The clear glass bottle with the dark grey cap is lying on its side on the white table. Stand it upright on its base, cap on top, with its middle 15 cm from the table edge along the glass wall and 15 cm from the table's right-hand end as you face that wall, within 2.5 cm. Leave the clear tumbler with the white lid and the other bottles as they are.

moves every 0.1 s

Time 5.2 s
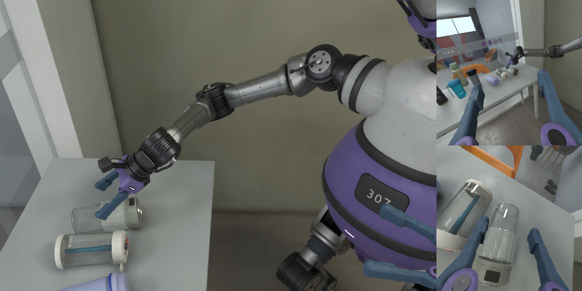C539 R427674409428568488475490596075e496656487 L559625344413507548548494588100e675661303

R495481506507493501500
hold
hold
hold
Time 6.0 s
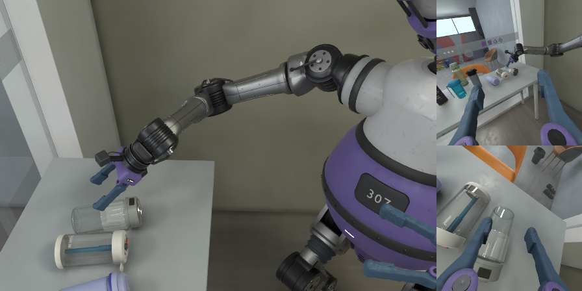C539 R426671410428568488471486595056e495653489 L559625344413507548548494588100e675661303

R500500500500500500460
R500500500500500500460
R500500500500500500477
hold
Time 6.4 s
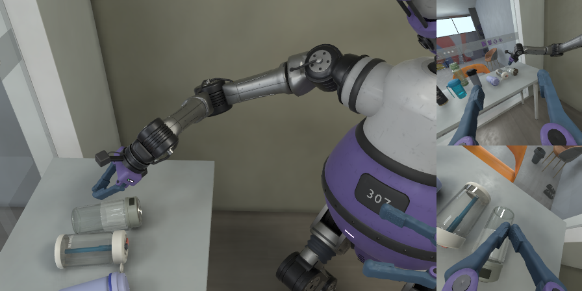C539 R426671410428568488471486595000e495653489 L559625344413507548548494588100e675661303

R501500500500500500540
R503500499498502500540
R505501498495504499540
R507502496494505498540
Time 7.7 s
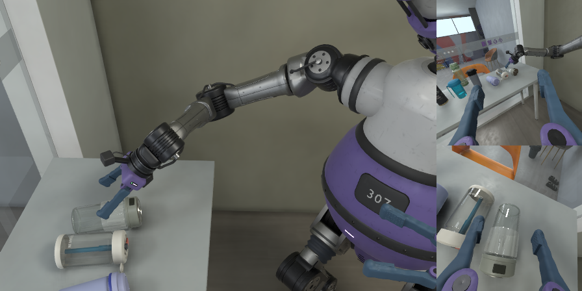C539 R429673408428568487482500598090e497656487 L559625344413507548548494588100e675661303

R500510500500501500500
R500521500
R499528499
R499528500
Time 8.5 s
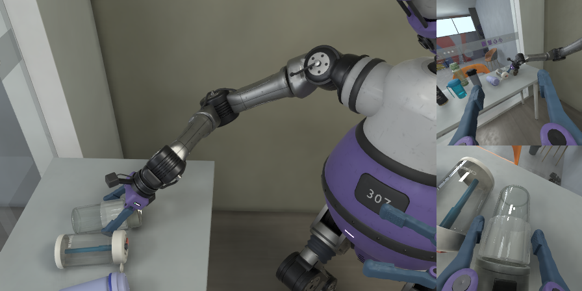C539 R429689408428568487482500598090e500661488 L559625344413507548548494588100e675661303

R500505500
R500503500
hold
hold
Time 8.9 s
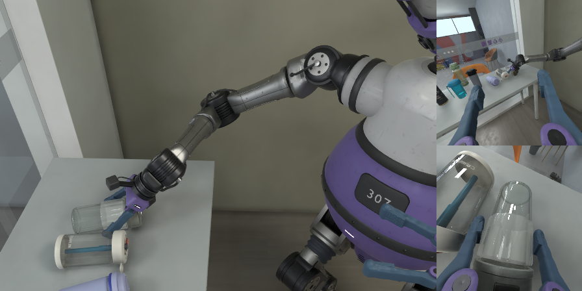C539 R429691408428568487482500598090e500662488 L559625344413507548548494588100e675661303

R500500500500501500460
R500500500500501500460
R500500500500500500460
R500499500500500500460
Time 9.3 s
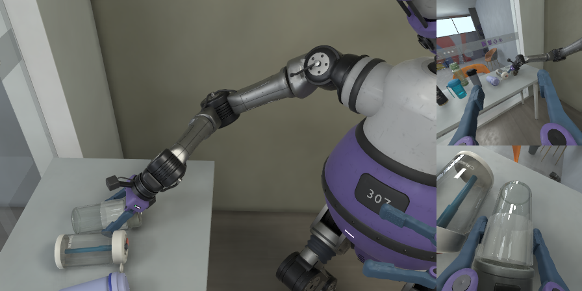C539 R429691408428568488483500599076e500662488 L559625344413507548548494588100e675661303

R500499500500500500490
R500499500500500500490
R500498500500500500490
R500492500
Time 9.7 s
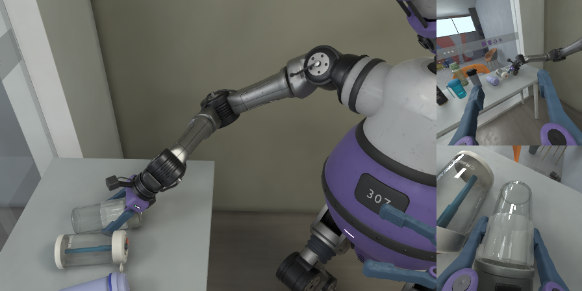C539 R429691408428568488483500599075e500662488 L559625344413507548548494588100e675661303

R500484500
R499472502502498500500
R497463503504495501500
R495461506508492502500
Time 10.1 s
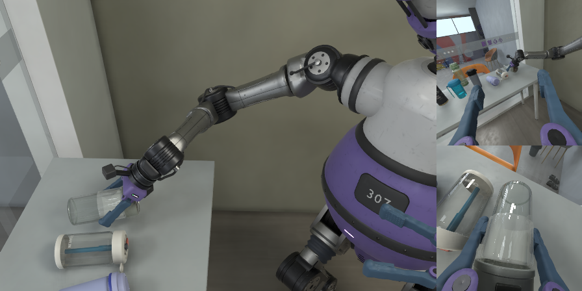C539 R428680408428568487480497598075e498658488 L559625344413507548548494588100e675661303

R493466508511490502500
R496480505507493501500
hold
hold
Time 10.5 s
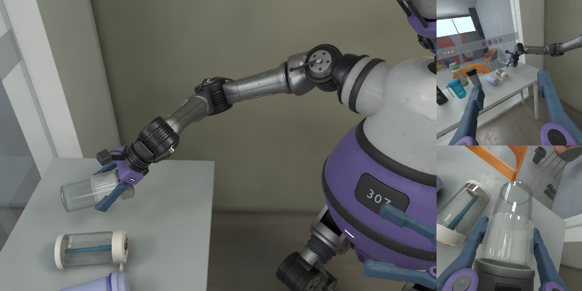C539 R427671411428568487470486595075e495653490 L559625344413507548548494588100e675661303

hold
R491499510505500499500
R481500521510499498500
R474500529513499496500
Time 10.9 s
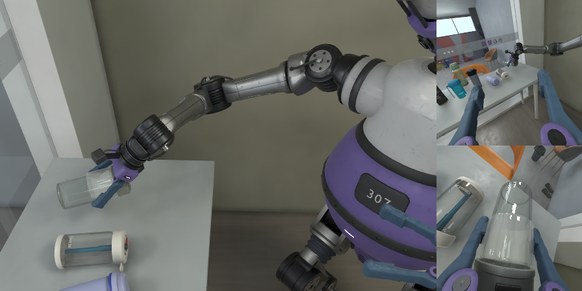C539 R422671415429570492470480593075e495651490 L559625344413507548548494588100e675661303

R472500534515499496500
R472500535517499495500
R473500533518500495500
R477500527518500496500
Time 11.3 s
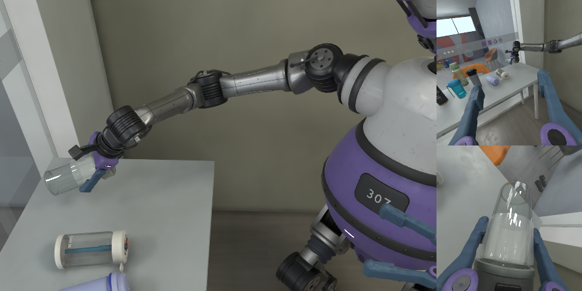C539 R410671430435576510466460585075e492646488 L559625344413507548548494588100e675661303

R482500522518497496500
R490500512520487495500
R497499504522477493500
R501498500526468492500
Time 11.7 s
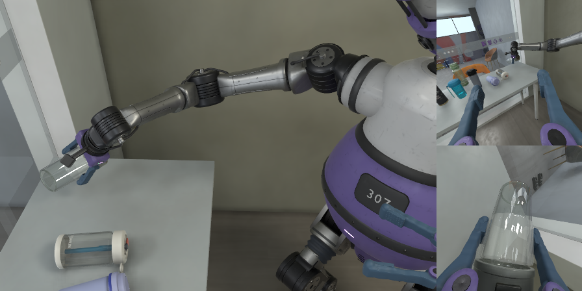C539 R405672436438576521448440561075e490642485 L559625344413507548548494588100e675661303

R501499500530463490500
R500499499532461489500
R500499500532460489500
R501499500532460489500
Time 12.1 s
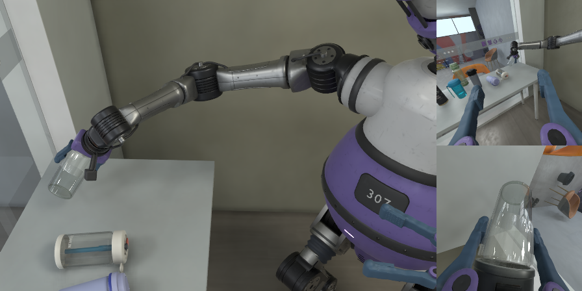C539 R405672436438576521422439491075e489637487 L559625344413507548548494588100e675661303

R501499500532460489500
R500499500533460489500
R500499500532461490500
R500499499527467491500
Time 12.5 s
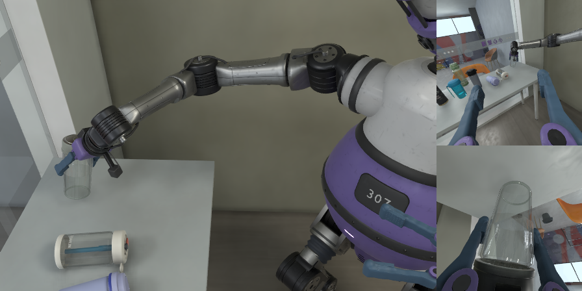C539 R405672436438575521441473424075e488634488 L559625344413507548548494588100e675661303

R500500499521475493500
R501505500515482495500
R501510501510488497500
R500512500505493498500
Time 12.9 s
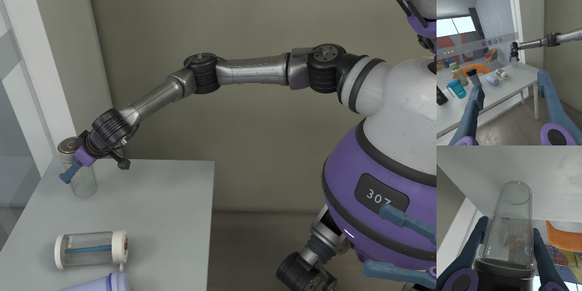C539 R405674436438575521466498406075e488633488 L559625344413507548548494588100e675661303

R500512500
R500509500
R500505500
hold
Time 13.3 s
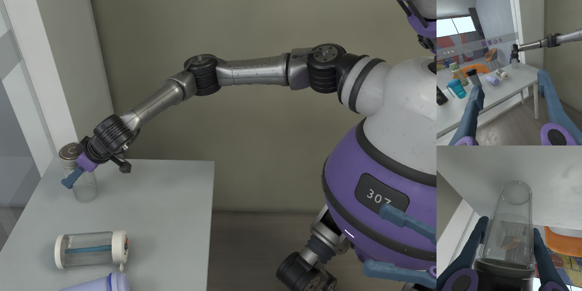C539 R405678436438575521468500405075e488634488 L559625344413507548548494588100e675661303

hold
R500502500500500499526
R502500499
R509494497501500500500
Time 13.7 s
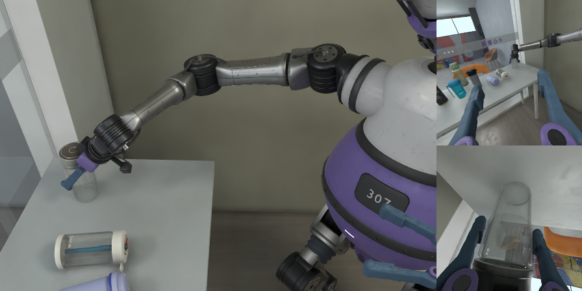C539 R406677436438576521468500405096e488634488 L559625344413507548548494588100e675661304

R517485495
R527475491
R534469488
R538466487
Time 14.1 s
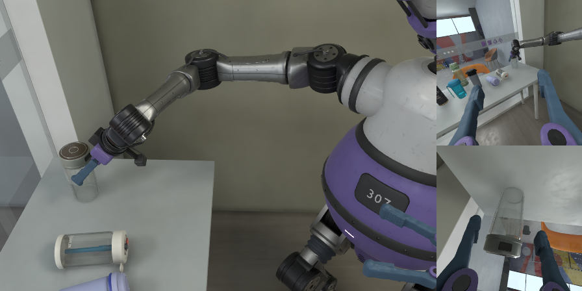C539 R418666431437575521468500405100e489631491 L559625344413507548548494587100e675661303

R539466487
R534470488
R527476491
R515486495
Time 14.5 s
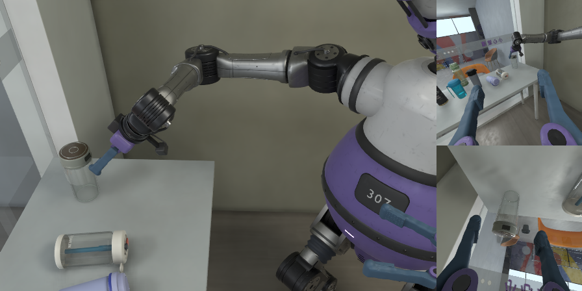C539 R432654427437575521468500405100e488628491 L559625344413507548548494587100e675661304

R505496498
hold
hold
hold
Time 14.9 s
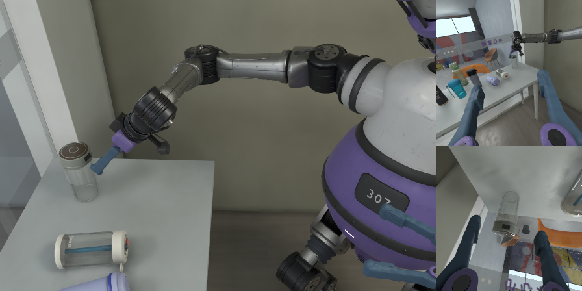C539 R432654427438575521468500405100e488628491 L559625344413507548548494588100e675661303

hold
hold
hold
hold
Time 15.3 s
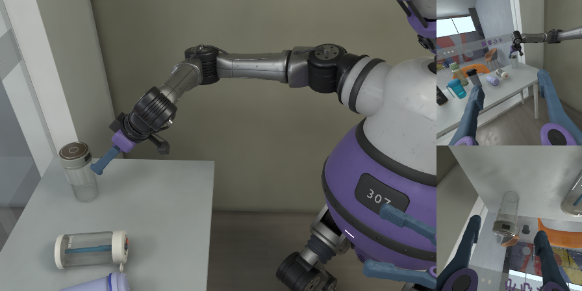C539 R432654427438575521468500405100e488628491 L559625344413507548548494588100e675661303

hold
hold
hold
hold
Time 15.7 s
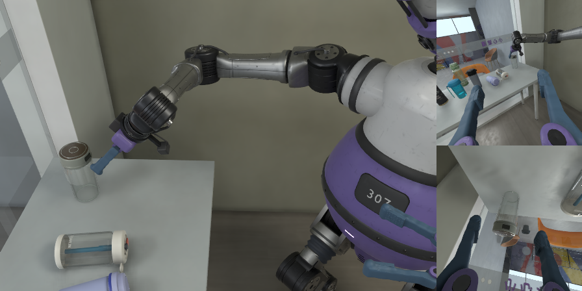C539 R432654427438575521468500405100e488628491 L559625344413507548548494588100e675661303

done
